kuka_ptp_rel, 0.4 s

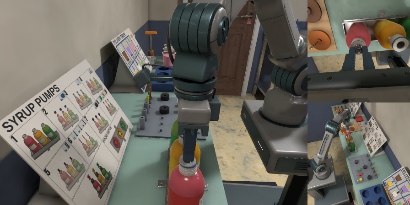R joints -24 34 37 82 -20 70 63, 439 439 993, 0 0 -100, -1 -100 0, 14. Torso joints 455. Camera 471 777 1265, 9 -89 -45, -100 -10 0

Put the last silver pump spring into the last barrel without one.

PTP_REL {A1 -0.07, A2 0.28, A3 -0.22, A4 0.75, A5 -0.19, A6 -1.00, A7 0.20}
GRIP(7.4)
